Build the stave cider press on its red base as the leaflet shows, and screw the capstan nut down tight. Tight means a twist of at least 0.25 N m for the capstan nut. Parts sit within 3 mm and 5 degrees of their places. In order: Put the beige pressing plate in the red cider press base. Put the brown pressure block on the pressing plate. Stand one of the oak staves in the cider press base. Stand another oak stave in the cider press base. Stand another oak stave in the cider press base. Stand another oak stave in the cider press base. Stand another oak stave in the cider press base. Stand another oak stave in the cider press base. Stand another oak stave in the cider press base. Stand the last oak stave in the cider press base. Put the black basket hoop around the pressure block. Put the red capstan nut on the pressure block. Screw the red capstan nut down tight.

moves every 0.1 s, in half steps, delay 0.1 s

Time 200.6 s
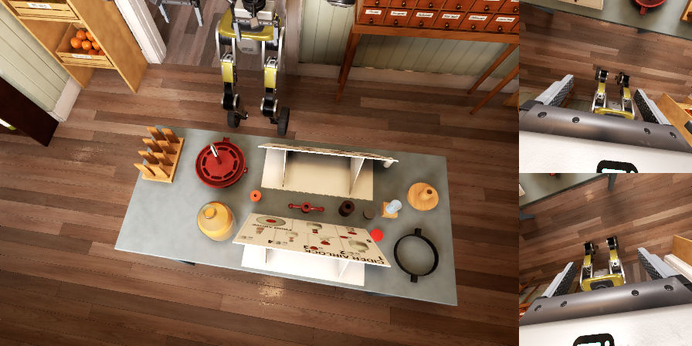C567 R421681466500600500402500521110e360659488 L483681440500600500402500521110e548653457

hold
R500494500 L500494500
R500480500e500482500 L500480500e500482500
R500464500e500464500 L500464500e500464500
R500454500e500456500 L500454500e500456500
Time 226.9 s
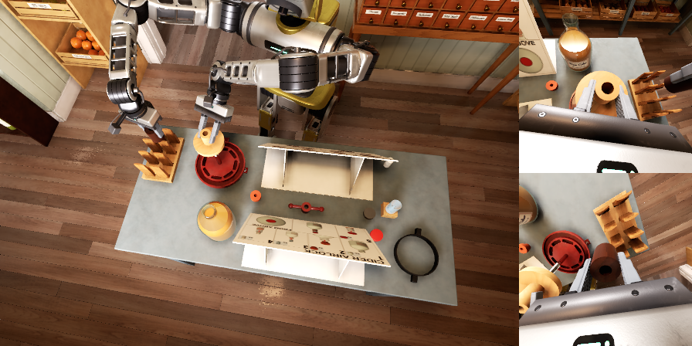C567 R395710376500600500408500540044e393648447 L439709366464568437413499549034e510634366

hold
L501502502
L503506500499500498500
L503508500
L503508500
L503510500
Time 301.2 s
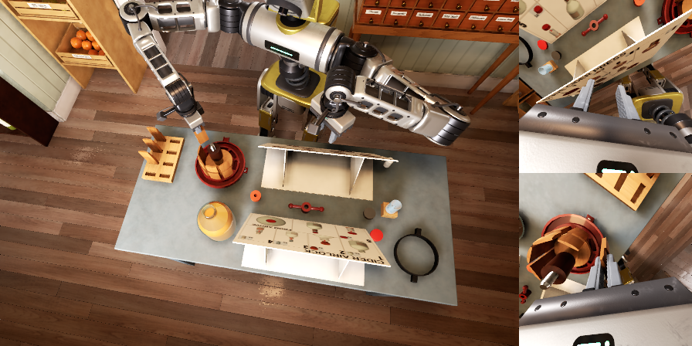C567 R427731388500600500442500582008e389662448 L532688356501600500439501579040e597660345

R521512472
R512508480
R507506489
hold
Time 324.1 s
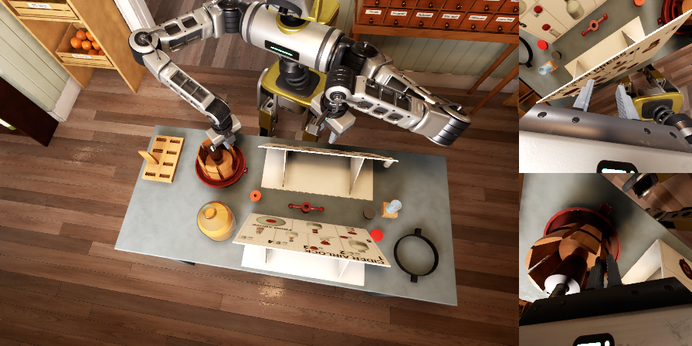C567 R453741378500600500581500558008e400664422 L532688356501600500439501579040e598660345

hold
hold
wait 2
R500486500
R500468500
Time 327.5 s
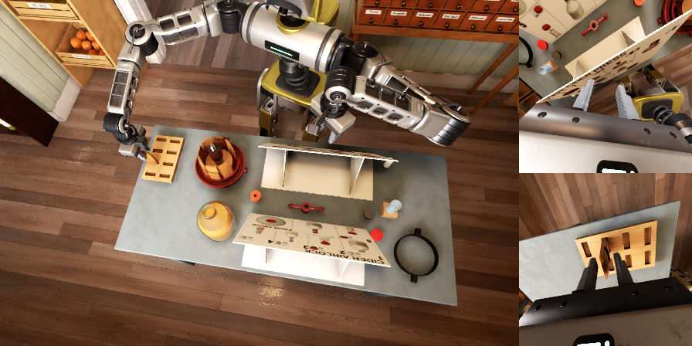C567 R372746374500600500516500599030e390673441 L532688356501600500439501579040e597661345

R500500500500500500470
hold
hold
hold
hold
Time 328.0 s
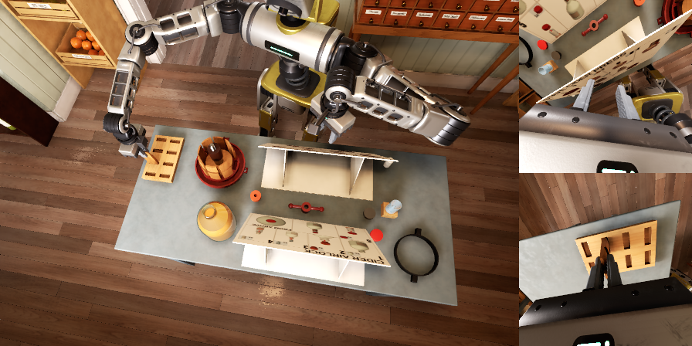C567 R372746374500600500516500599008e390673441 L532688356501600500439501579040e597661345

hold
R500486500
R500470500
R498454501
R498442501
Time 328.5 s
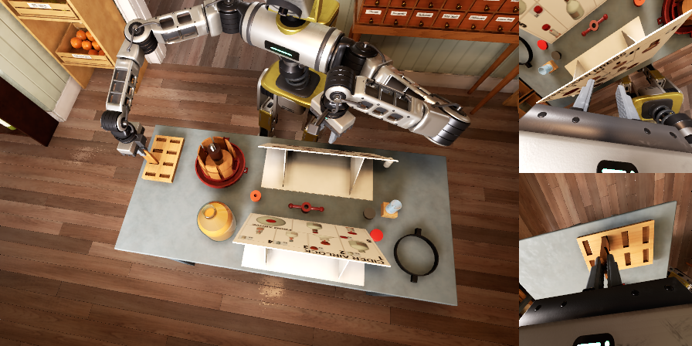C567 R372742374500600500516500599008e390672442 L532688356501600500439501579040e597661345

R502432499
R509426495
R528430493500510500500
R546438491500520500500
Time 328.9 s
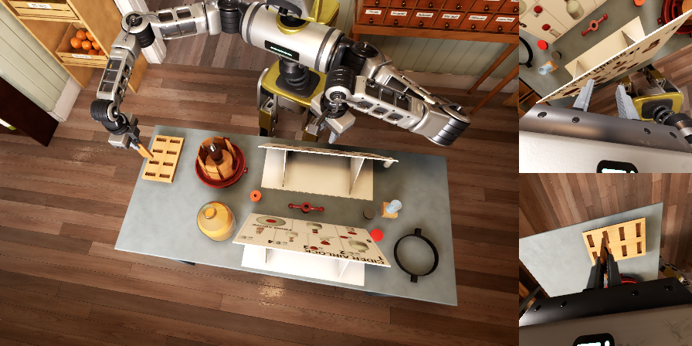C567 R373727374500600500517500599008e390666443 L532688356501600500439501579040e597661345

R560448485500526500500e506468495
R566456480502528499500
R566460480502528499500
R566462480499526498500
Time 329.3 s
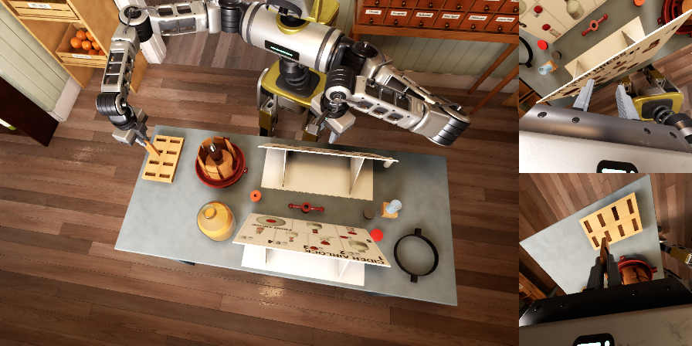C567 R386716370500600500536500593008e391660442 L532688356501600500439501579040e597660345

R565462481499528498500
R565462481500528500500
R565466481500528500500
R567474481500530500500
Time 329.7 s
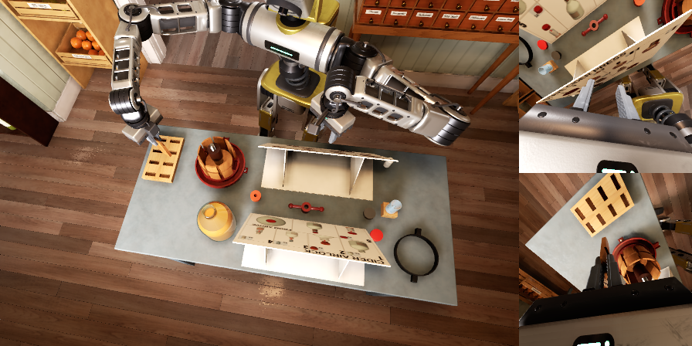C567 R401708366500600500555500584008e394655438 L532688356501600500439501579040e597660345

R567482484500534500500
R565488485500536500500e518478475
R567492484500538500500
R569496483499538498500
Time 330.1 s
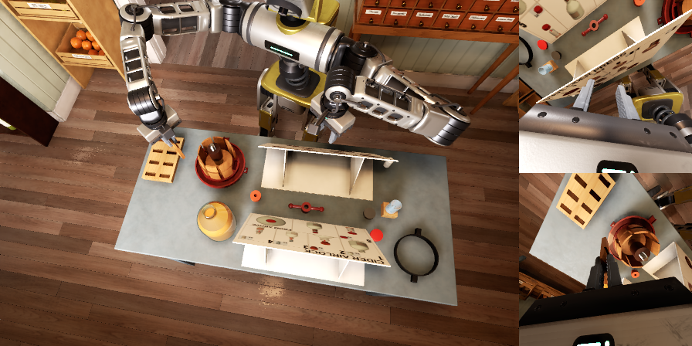C567 R415704362499600500574500567008e397651433 L532688356501600500439501579040e597660345

R567498484499538498500
R566498483500538500500
R567498484500538500500
R570498485500536500500
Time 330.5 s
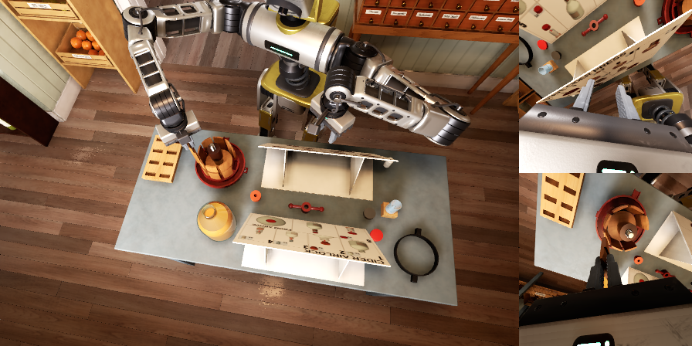C567 R430704358499600500590501543008e402648426 L532688356501600500439501579040e597660345

R567498487499536498500
R565498491499538498500
R562498504500538500500e526480481
R556500519502538499500e519476492
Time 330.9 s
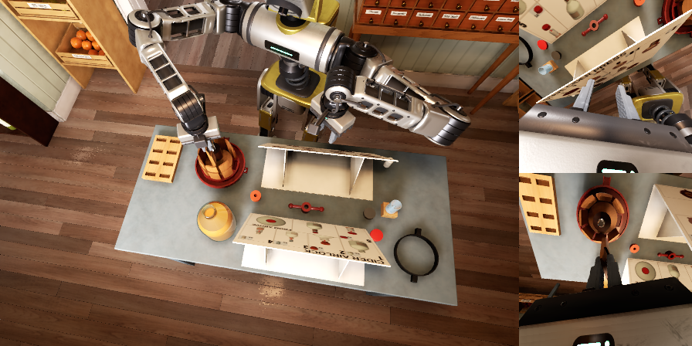C567 R445703356500600500599500516008e408646419 L532688356501600500439501579040e597660345

R547498539500538500500e505478509
R537502555500536500500e495480519
R524524542499526498500
R512552524502514499500
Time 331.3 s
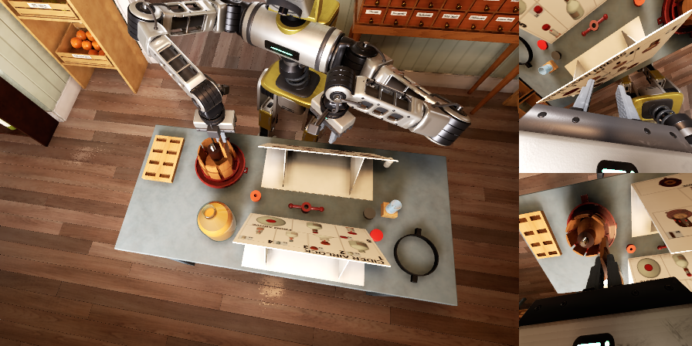C567 R455704364500600499599500489008e410641420 L532688356501600500439501579040e598660345

R503572510502506499500
R501580504
R500578500
R500572500
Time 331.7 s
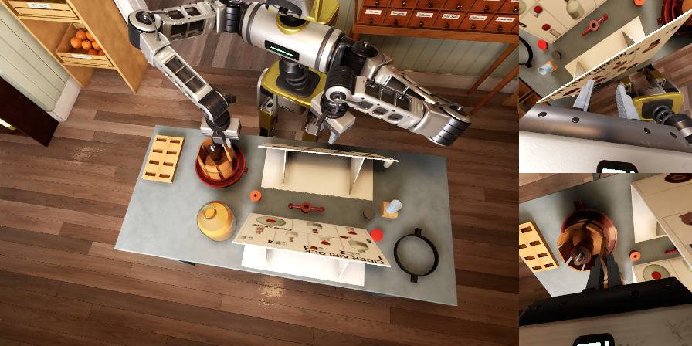C567 R456720367500600500599500484008e408646419 L532688356501600500439501579040e598660345

R500560500
R500548500
R500534500
R500522500
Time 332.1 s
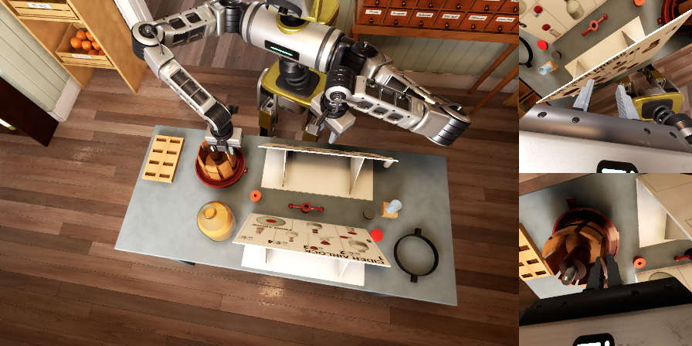C567 R456732366500600500599500485008e408652415 L532688356501600500439501579040e598660345

hold
R500502500
hold
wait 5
R503502500501502502500
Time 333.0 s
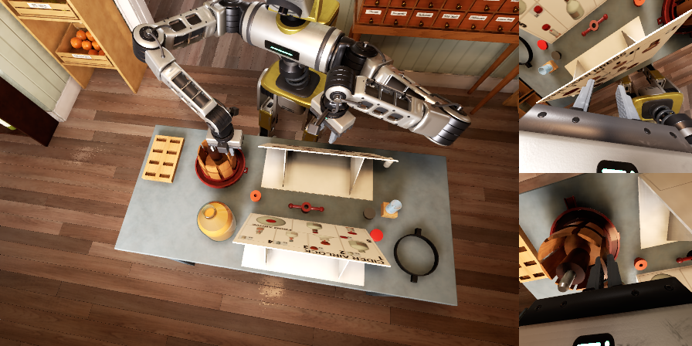C567 R456734367500600500599500485008e408654415 L532688356501600500439501579040e598660345

R503506500
R503506500
R500506500
R500508500
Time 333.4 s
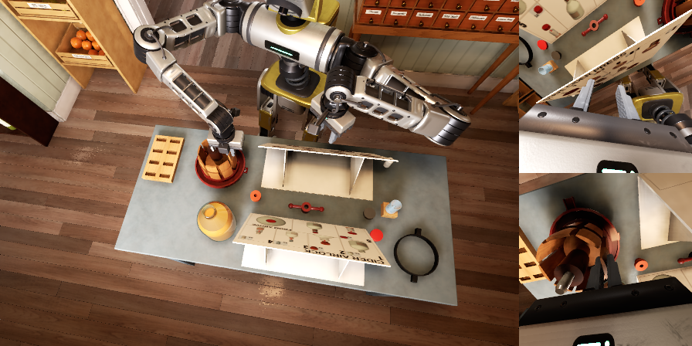C567 R456735367500600500599500484008e408654414 L532688356501600500439501579040e598660345

R500508500
R500508500
R501508502
R501508502
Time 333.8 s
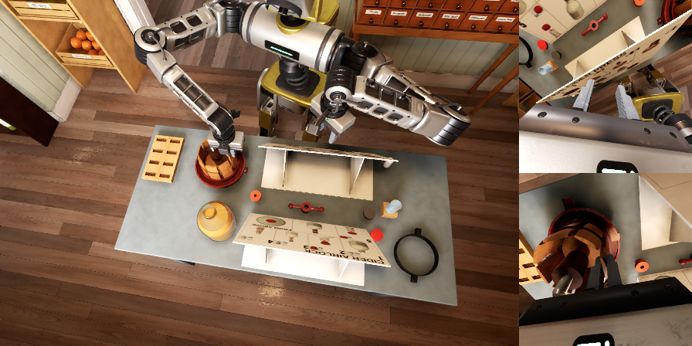C567 R456737367500600500599500484008e408655414 L532688356501600500439501579040e598660345

R500506500
R498506501
R500508500
R501508502
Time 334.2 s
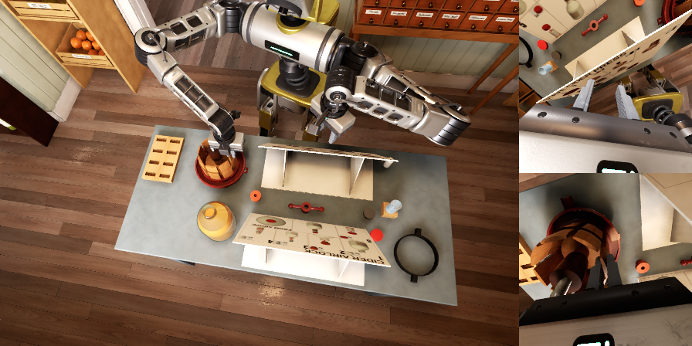C567 R456738367500600500599500484008e408656413 L532688356501600500439501579040e598660345

R501508502
R501508502
R498508501
R498506501
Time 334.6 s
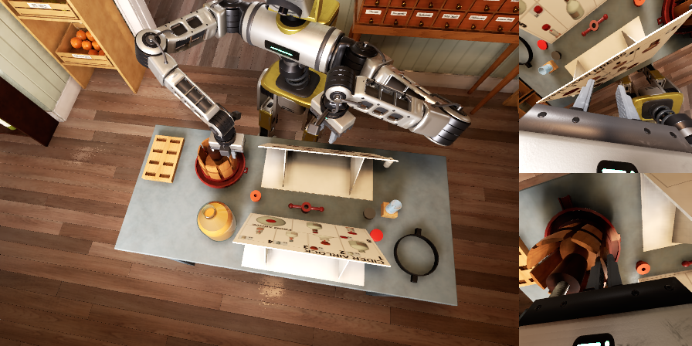C567 R456740367500600500599500484008e408657413 L532688356501600500439501579040e598660345

R500506500
R500508500
R500500500
hold
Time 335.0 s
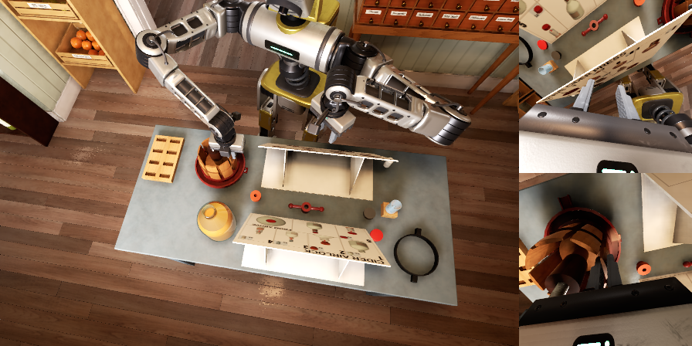C567 R456741367500600500599500484008e409657413 L532688356501600500439501579040e598660345

hold
hold
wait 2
R500500500500500500516
hold
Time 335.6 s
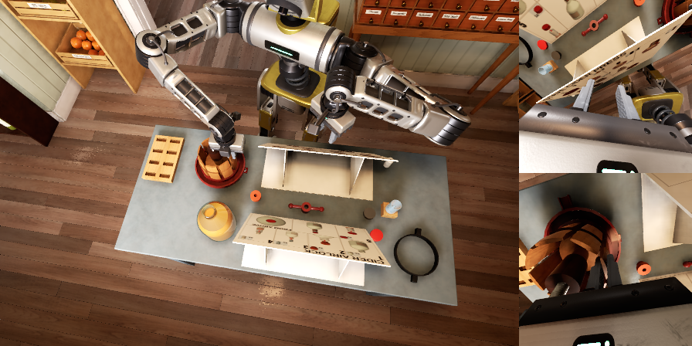C567 R456741367500600500599500484008e408657413 L532688356501600500439501579040e598660345

hold
hold
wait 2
R500484500
R500466500
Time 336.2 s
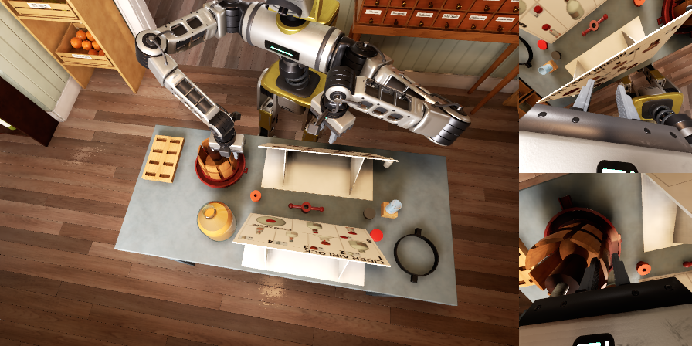C567 R456740367500600500599500484024e408657413 L532688356501600500439501579040e598660345

R501446502500504500500
R501432502500510500507
R500418500500520500500
R498414501502532499513
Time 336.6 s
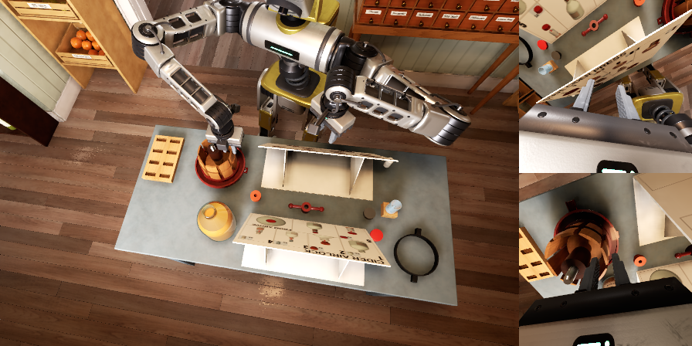C567 R456728367500600500598500478031e408652415 L532688356501600500439501579040e598660345

R488430502502538499500
R476450502500538500504
R464472503500536500500
R455488505500536500505
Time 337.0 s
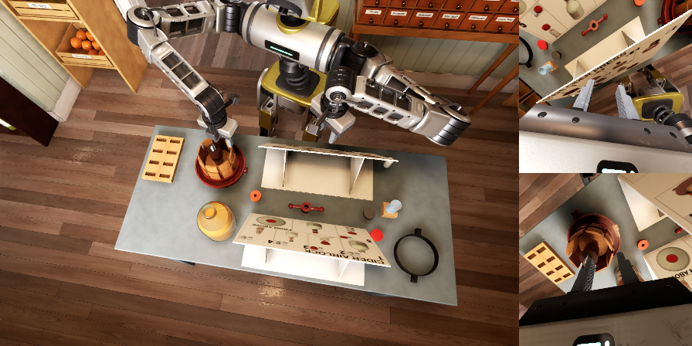C567 R453713367500600500588500452041e407645421 L532688356501600500439501579040e598660345

R449498508500538500500e483492529
R448500506500538500504
R449500508500538500500
R449500508501538502505
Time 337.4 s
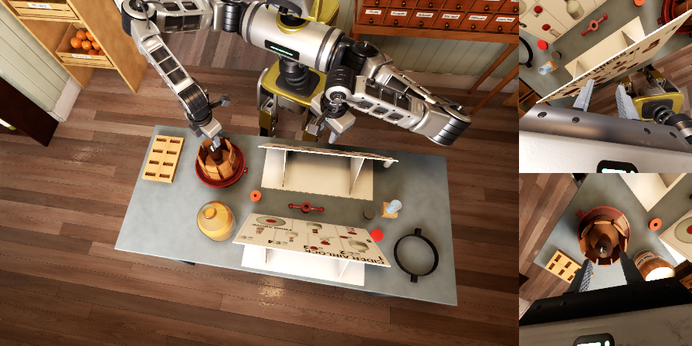C567 R442713369500600500571500429050e403643427 L532688356501600500439501579040e598660345

R448500506501536502500
R447500504500536500504
R447500504500538500500
R448500506500538500505
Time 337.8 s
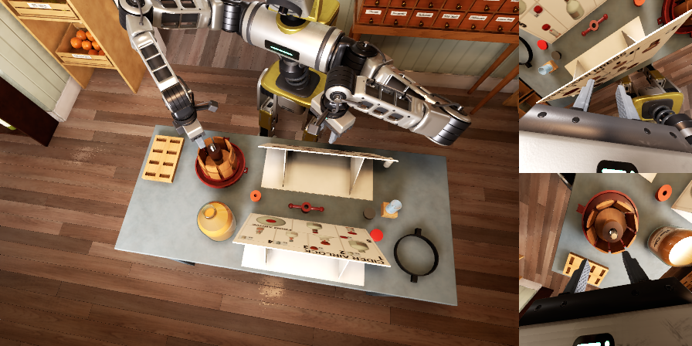C567 R430713370500600500548500412059e399644433 L532688356501600500439501579040e598660345

R451500506500536500500
R451498506500536500504
R449500508500538500500
R449500508500538500505
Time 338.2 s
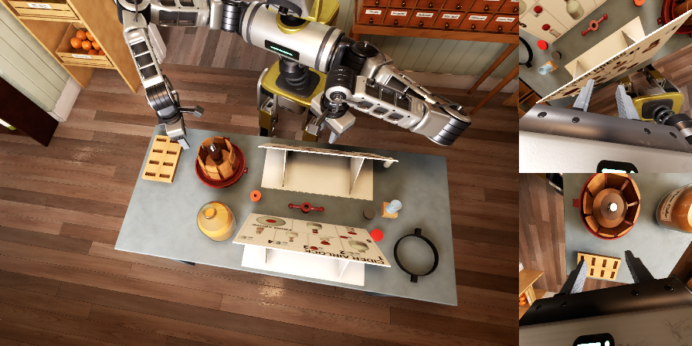C567 R419713372501600500521500402068e397645439 L532688356501600500439501579040e598660345

R451500506501536502500
R454500507501532502500e497498513
R460500504500528500500e499496511
R468500505500522500503
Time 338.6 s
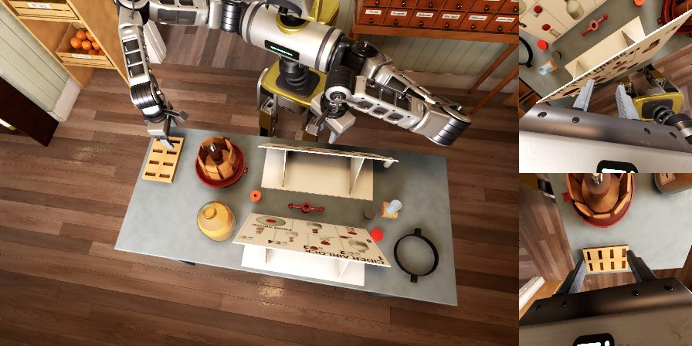C567 R409713373500600500495500400073e395646443 L532688356501600500439501579040e598660345

R478500502500516500500
R487500500500510500500
R493500501
R498500501
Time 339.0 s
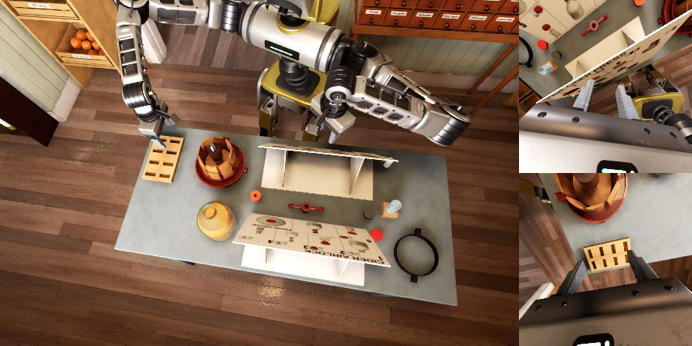C567 R404713374501600500484500401076e395646444 L532688356501600500439501579040e598660345

hold
hold
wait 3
B500500504
B500500517
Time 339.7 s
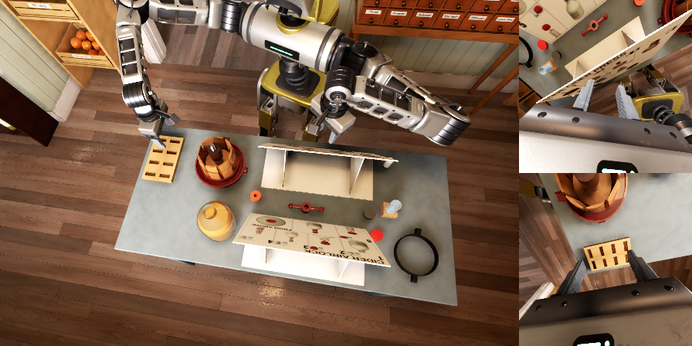C567 R404713374501600500484500401076e395646444 L532688356501600500439501579040e598660345

B500500534
R503498497 B500500549
L503500500 B500500559
R502500499 L503500500 B500500565
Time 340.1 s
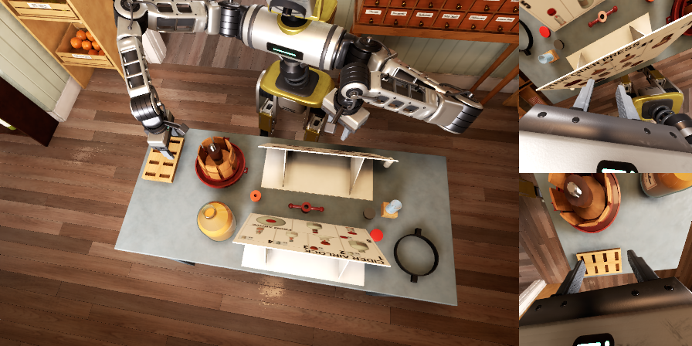C567 R414713361501600500496500400076e395646433 L542688358501600500430501572040e606660353

B500500565
B500500558
B500500547
B500500532
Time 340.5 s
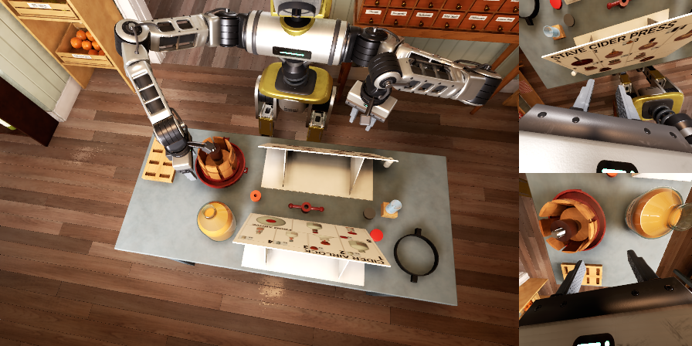C567 R431713343501600501514500401076e400646410 L558688365501600500418501557040e623660372

B500500515
R496500501 L497500500
hold
R498500501
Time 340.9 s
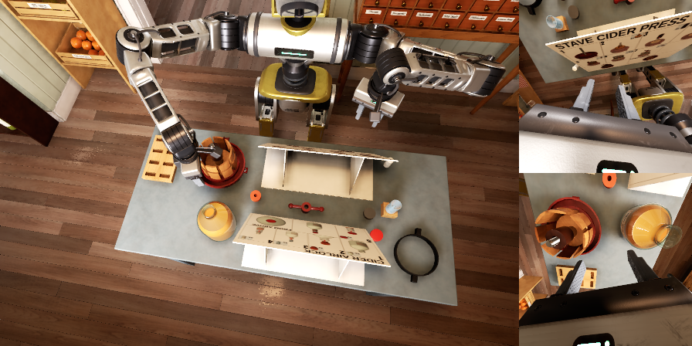C567 R435713340501600501519500402076e403646403 L561688367501600500416501554040e627660379

hold
hold
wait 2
L499500498
L496500495500498503500
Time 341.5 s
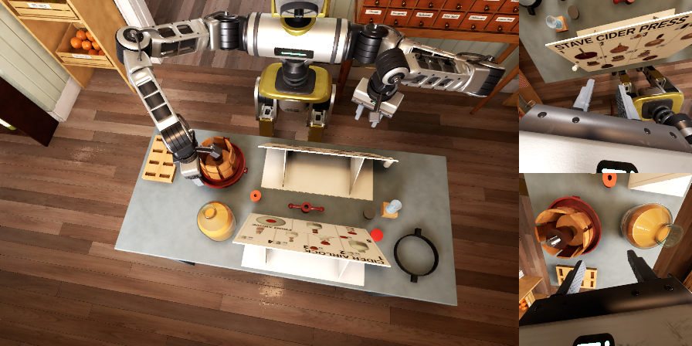C567 R435713340501600500519500402076e402646403 L561688366501600500416501554040e627660379

L493500488498496507500
L486500480495494509500
L483498473493494513500
L478498464491492518500e508500509
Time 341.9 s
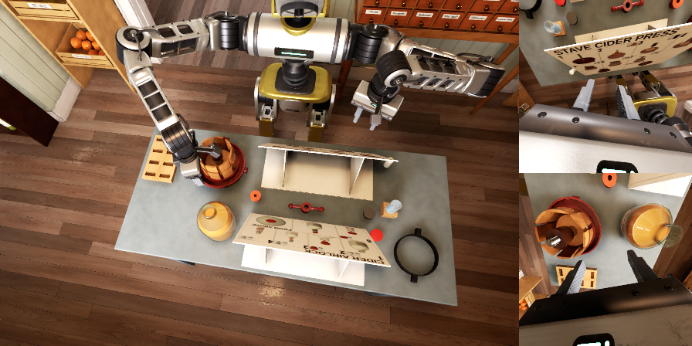C567 R435713340501600500519500402076e402646403 L559688363495600497414497551040e627661379

L476496455489490522500e510500512
L476492445485488523500e512504511
L477488434482486525500e510508510
L479484424479484528500e510506512
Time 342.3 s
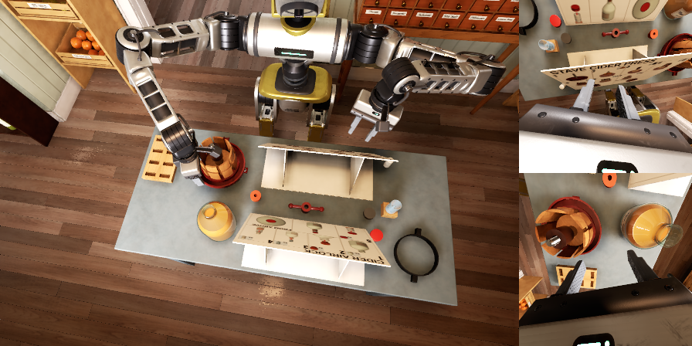C567 R435713340501600500519500402076e402646403 L554687352480597487412487545040e628661380

L485478415474484529500e511506514
L490472405470484530500e514506517
L500468395466482531500e511506517
L512460387461482529500e514506520
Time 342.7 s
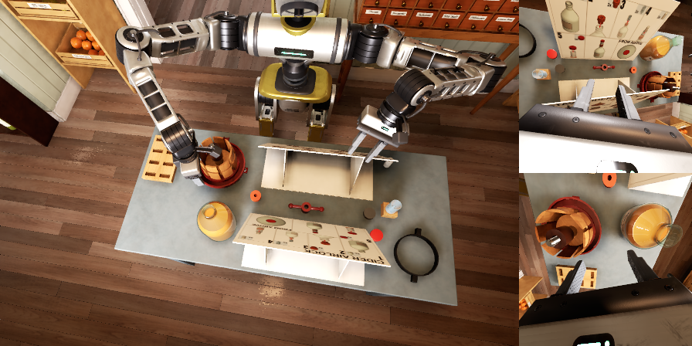C567 R435713340501600500519500402076e402646403 L551682333462586466411476538040e630662383

L525452385457482527500
L540446385455480524500
L556442385450480520500e514512520
L570436389446482516500e515508524
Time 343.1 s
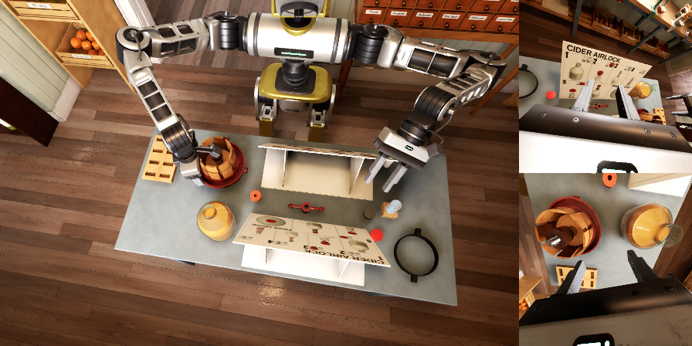C567 R435713340501600500519500402076e402646403 L557671308455562436411470534040e632664386

L585434398444482510500e514506527
L596432412441482504500e514508527
L603430427439484498500
L607434441438486491500
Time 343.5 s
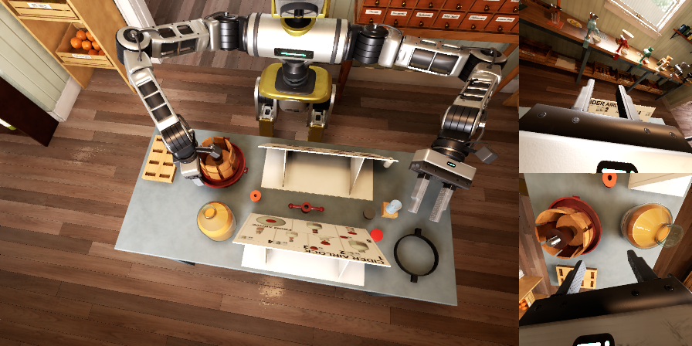C567 R435712340501600500519500402076e402646404 L576657286461526412408479534040e635666391

L608440459439486485500
L605446477441488478500
L593454491445494470500
L572464503447498460500
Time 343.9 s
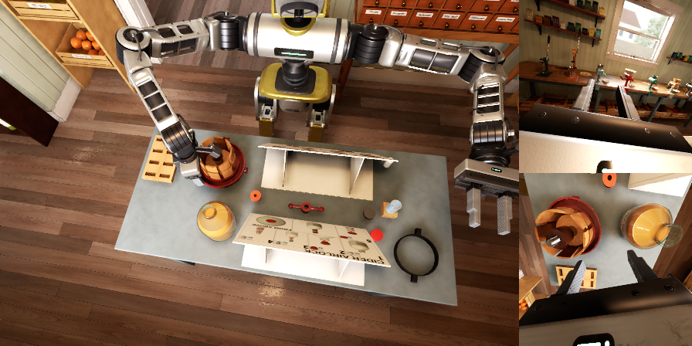C567 R435713340501600500519500402076e402646403 L598644278470489405405506530040e638669396

L540476508447502448500
L493492508449512431500
L447510504454518418500
L417530503461522413500
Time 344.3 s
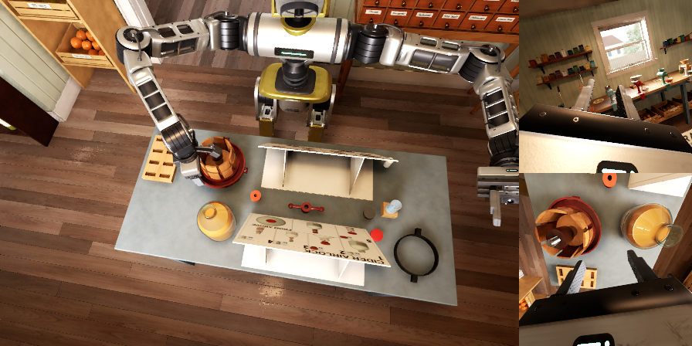C567 R435713340501600500519500402076e402646403 L602641280455470416420556522040e638669397

L409550505465526410500
L414566508468530410500e480476462
L428584512475532412500e478468464
L444594517479534414500e478472466
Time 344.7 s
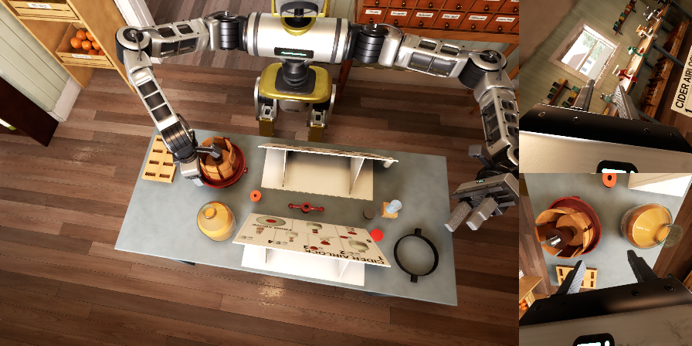C567 R435712340501600500519500402076e402646403 L583653281424491435479597512040e634665389

L464600519485536415500
L486602521490536418500
L508600522495534421500
L527592524499532426500
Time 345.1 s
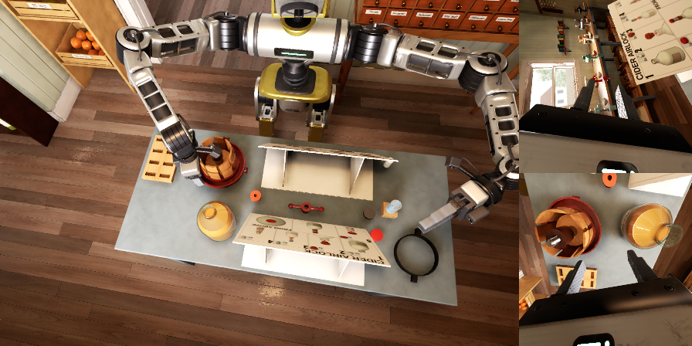C567 R435713340501600500519500402076e402646403 L578675286418537456542591498040e629660383

L543582524503530428500
L556570524507528432500
L566554524509526438500
L571542525512522442500
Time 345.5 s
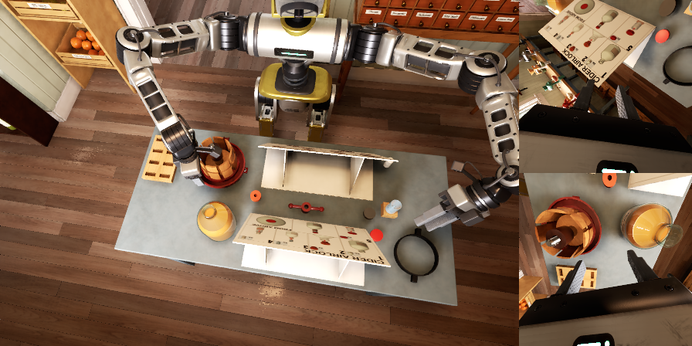C567 R435713340501600500519500402076e402646403 L588692291440576474580558485040e625655378

L571528525513518446500
L569516524513514453500
L567508523514510457500
L560500521514508463500
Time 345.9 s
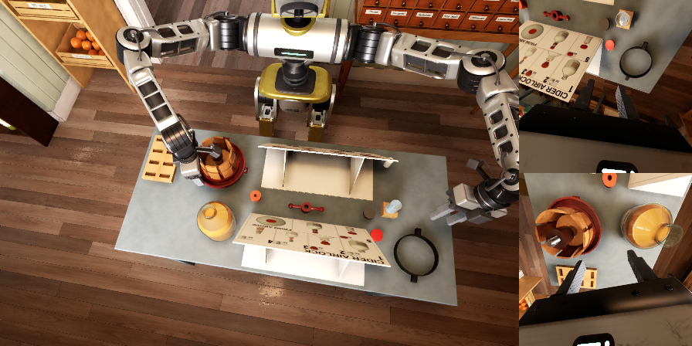C567 R435713340501600500519500402076e402646403 L604698296471595488594525477040e621651375

L551496518513508469500
L544492516510506474500
L537492514508504478500
L527492511507502484500
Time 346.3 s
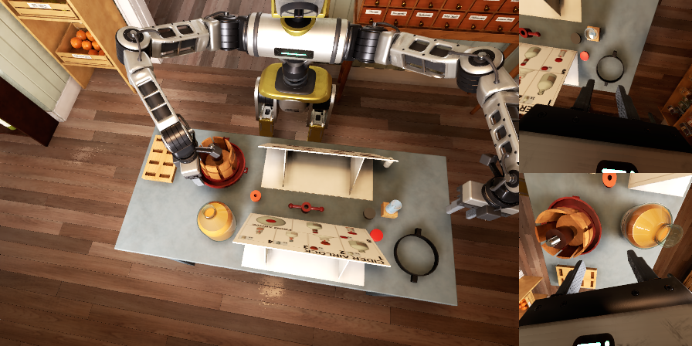C567 R435713340501600500519500402076e402646403 L615696300493600497596506474040e618648374

L518494506505500491500
L507498502502500496500
L503500500
hold
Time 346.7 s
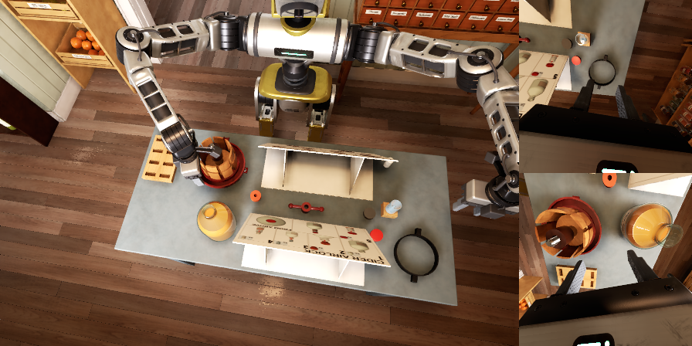C567 R435713340501600500519500402076e402646403 L618696301500600500596500473040e617646373

hold
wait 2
L498516501
L498532501e514522501
L500552500e519538498
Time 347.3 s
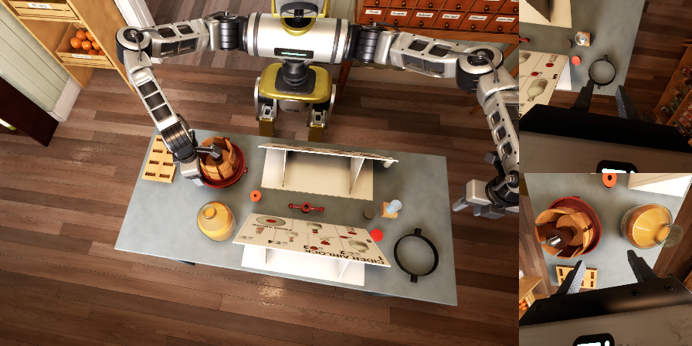C567 R435713340501600500519500402076e402646403 L618697301500600500596500473040e617647373

L502566499502500499500e516542497
L502578499
L500582500
L501584502
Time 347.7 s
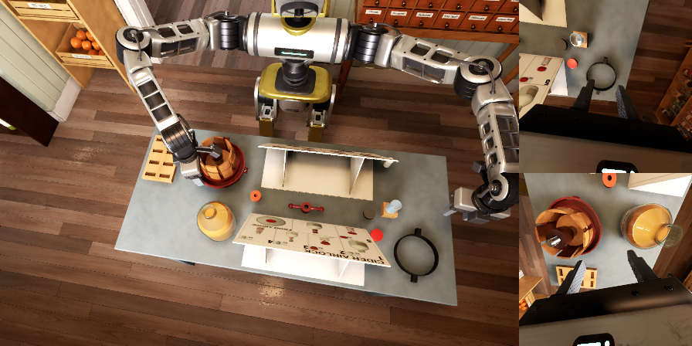C567 R435713340501600500519500402076e402646403 L618710301500600501596500473040e620655373

L500584500
L500586500
L499586498498500501497
L499584498
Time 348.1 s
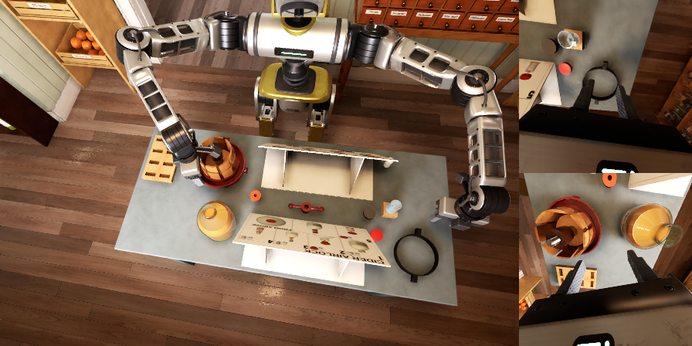C567 R435713340501600500519500402076e402646403 L618729301500600501596500473040e621662372

L497582500
L498582501
L498580501
L501566502
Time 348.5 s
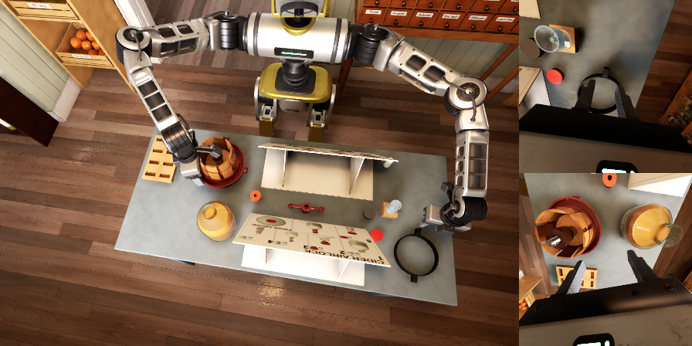C567 R435713340501600500519500402076e402646403 L618748301500600500596500473037e620670370

L501550502
L500534500
L500524500
hold
